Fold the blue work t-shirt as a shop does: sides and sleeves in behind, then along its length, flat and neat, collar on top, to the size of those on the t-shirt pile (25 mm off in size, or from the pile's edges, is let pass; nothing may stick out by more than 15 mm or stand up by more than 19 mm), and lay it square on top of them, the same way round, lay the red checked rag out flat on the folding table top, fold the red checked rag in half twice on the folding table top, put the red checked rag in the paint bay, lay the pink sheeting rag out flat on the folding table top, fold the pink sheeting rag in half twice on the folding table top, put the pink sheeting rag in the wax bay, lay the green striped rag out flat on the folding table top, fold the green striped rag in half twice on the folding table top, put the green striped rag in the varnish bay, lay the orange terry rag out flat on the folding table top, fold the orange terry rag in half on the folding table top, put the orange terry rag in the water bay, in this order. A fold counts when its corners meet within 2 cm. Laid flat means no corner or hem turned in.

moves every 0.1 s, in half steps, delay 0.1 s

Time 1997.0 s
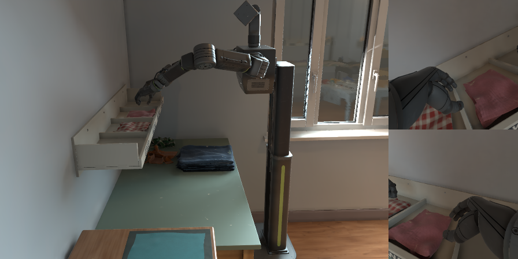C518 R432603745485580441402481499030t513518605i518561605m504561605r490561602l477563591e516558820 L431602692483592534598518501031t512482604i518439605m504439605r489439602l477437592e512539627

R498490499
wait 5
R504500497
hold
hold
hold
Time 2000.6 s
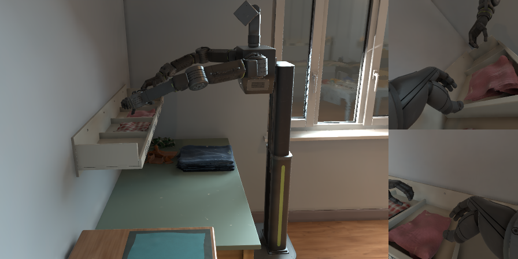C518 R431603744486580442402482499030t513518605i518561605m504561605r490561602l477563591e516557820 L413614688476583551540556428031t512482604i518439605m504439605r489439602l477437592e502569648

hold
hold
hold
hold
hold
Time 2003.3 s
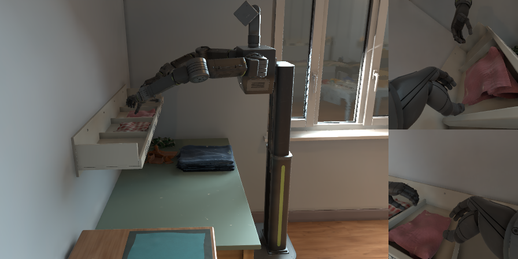C518 R431603745486580442402482499030t513518605i518561605m504561605r490561602l477563591e516556820 L418614698461588527539542418040t512487604i518434605m504434605r489434602l477432592e504554637

L510500516491498505500
L510500516491498505500
L511500514491498505500
L511500514492496503500
L509500513494496504500
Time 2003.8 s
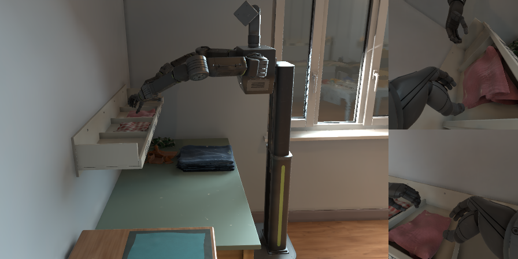C518 R431603745486580442402482499030t513518605i518561605m504561605r490561602l477563591e516556820 L419614701458588521539539416040t512487604i518434605m504434605r489434602l477432592e504552638

L509500513494498504500
L510502511494498504500
L510502511
L507506508
L507508508
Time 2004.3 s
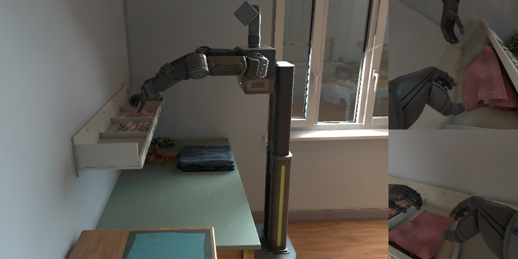C518 R431603745486580442402482499030t513518605i518561605m504561605r490561602l477563591e516556820 L420615703456588517540536416040t512487604i518434605m504434605r489434602l477432592e504551639

L506512505
L506512505
L506512505
L505512504
L505512503
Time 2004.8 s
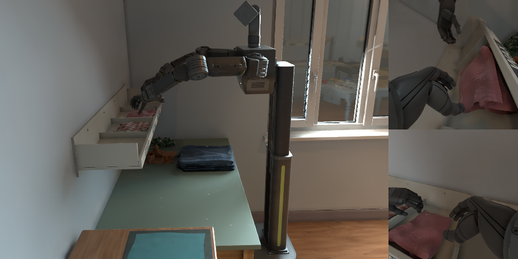C518 R431603745486580442402482499030t513518605i518561605m504561605r490561602l477563591e516556820 L421617705456588517540536416040t512487604i518434605m504434605r489434602l477432592e503553639

L504514502
L504514502
L504514502
L504512502
L504512502
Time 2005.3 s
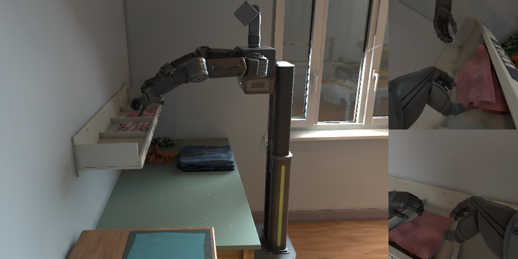C518 R431603745486580442402482499030t513518605i518561605m504561605r490561602l477563591e516556820 L421620705456588517540536416040t512487604i518434605m504434605r489434602l477432592e503556640

L505512503
L504514500
L504512500
L503512499
hold
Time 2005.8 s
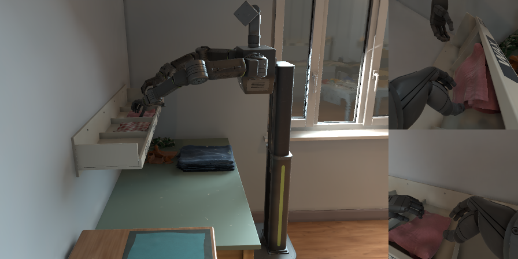C518 R431603745486580442402482499030t513518605i518561605m504561605r490561602l477563591e516556820 L421624706456588517540536415040t512487604i518434605m504434605r489434602l477432592e503559640

hold
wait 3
L503500499
L502502501
L502504501498498499500
L501504503
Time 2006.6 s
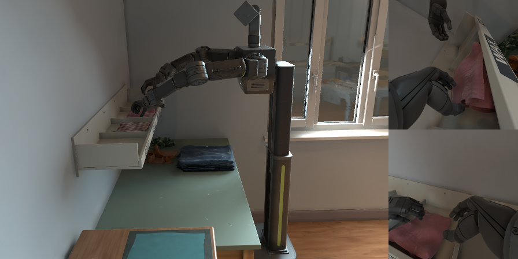C518 R431603745486580442402482499030t513518605i518561605m504561605r490561602l477563591e516556820 L421625706456588516540536416040t512487604i518434605m504434605r489434602l477432592e503560640

L502504505
L502502510499500502500
L503500512
L503498512
L503498512
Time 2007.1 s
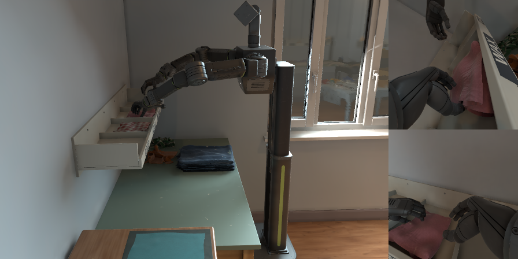C518 R431603745486580442402482499030t513518605i518561605m504561605r490561602l477563591e516556820 L420625707455588515540535415040t512487604i518434605m504434605r489434602l477432592e502560642

L501498512
L499498511
L498498508
L496498505
L495500502
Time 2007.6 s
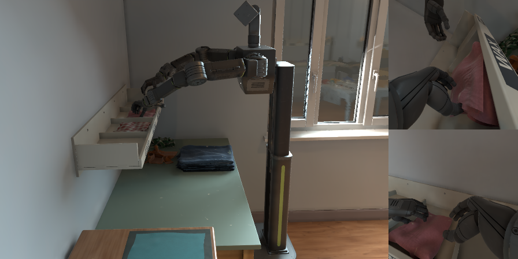C518 R431603745486580442402482499030t513518605i518561605m504561605r490561602l477563591e516556820 L420625710455588515540535415041t512487604i518434605m504434605r489434602l477432592e502560644

L494500499
L494500499
Lt501500500
L498498499
hold
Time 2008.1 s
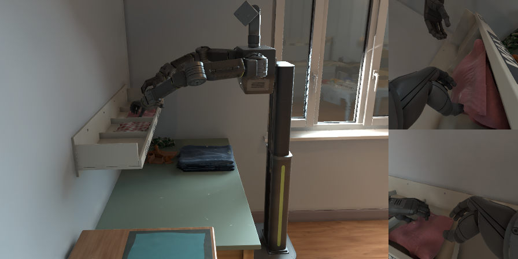C518 R431603745486580442402482499030t513518605i518561605m504561605r490561602l477563591e516556820 L418625710455588515540535415040t512487604i518434605m504434605r489434602l477432592e501560646

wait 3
Lt500499500
L504500497
L504502497
hold
L503502499
Lt500501500
hold
hold
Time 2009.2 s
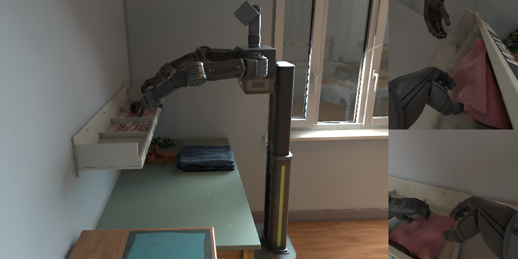C518 R431603745486580441402482499030t513518605i518561605m504561605r490561602l477563591e516556819 L418626710455588515540535415039t512486604i518434605m504434605r489434602l477432592e501561646

hold
L503500499
hold
Lt501502500
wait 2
Lt501502501
L501500498
L498500499
L496500498
L492502498
L488502497t501502500
